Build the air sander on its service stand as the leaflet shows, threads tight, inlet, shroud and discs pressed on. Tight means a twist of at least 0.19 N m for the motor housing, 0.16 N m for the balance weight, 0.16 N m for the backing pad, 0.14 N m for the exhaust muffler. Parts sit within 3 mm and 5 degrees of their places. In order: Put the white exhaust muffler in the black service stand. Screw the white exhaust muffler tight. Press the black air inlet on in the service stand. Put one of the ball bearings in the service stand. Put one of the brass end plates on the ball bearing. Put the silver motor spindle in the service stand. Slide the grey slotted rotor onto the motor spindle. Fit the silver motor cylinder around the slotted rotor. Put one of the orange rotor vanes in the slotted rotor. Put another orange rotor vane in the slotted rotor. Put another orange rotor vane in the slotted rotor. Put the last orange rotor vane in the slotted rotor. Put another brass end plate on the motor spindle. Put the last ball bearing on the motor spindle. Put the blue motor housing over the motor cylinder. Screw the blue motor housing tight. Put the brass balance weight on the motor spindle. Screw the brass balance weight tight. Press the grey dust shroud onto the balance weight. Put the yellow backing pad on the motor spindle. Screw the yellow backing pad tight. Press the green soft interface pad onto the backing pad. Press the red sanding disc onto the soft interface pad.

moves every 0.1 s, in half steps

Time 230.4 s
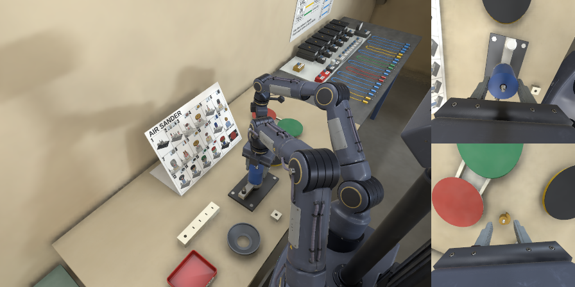C546 R548731506501600500502500400046e597647449 L536717423500600500584500446058e553627352

L498498500500550500500
L498498500502600502500
L500498500502622502500
L500498500502624500500
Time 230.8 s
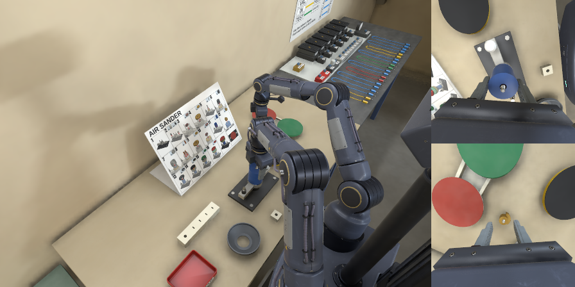C546 R548731506501600500502500400046e597647449 L536717423500600500531500405058e548627351

L502496500502622500500
L502496500502622500500
L502498498502624500500
L502498498502620500500
